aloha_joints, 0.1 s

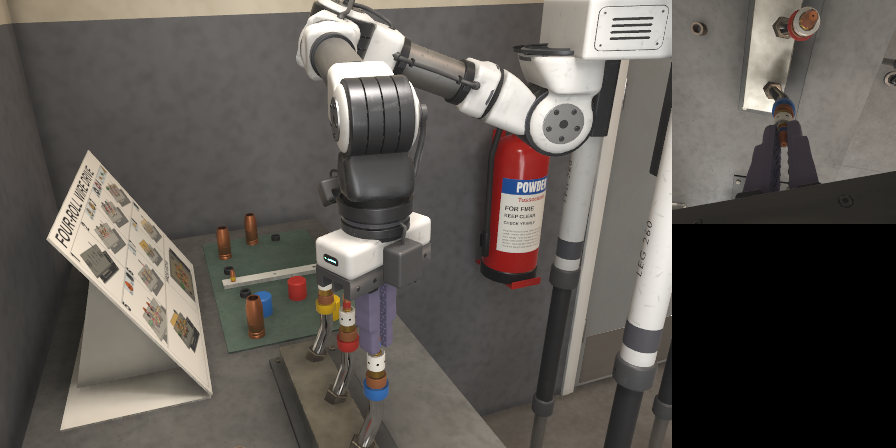R joints -3 112 -95 103 -69 81 148, 525 406 180, 0 0 -100, -71 -71 1, 8. Torso joints 659. Base. Camera 534 868 494, 5 -92 -38, -100 -5 -3
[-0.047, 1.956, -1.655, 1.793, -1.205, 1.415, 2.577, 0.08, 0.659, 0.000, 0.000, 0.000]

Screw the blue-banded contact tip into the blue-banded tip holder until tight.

[-0.048, 1.987, -1.682, 1.792, -1.176, 1.384, 2.841, 0.21, 0.659, 0.000, 0.000, 0.000]
